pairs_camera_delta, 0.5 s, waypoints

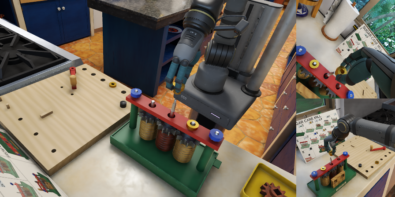R 69 -31 440, -12 79 61, -57 45 -69, 21, tips 13 20 105, 18 54 105, 3 54 105. Base. Camera 471, 11 -79 -61

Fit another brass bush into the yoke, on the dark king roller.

position x=+0 y=+8 z=+3 rotation rx=-0.1 ry=+0.0 rz=+0.0 grip=-15 thumb thumb_x=+1 thumb_y=+8 thumb_z=-2 index index_x=+0 index_y=-6 index_z=-2 middle middle_x=+1 middle_y=-3 middle_z=-1 | base forward=+0 left=+0 turn_left=+0.0
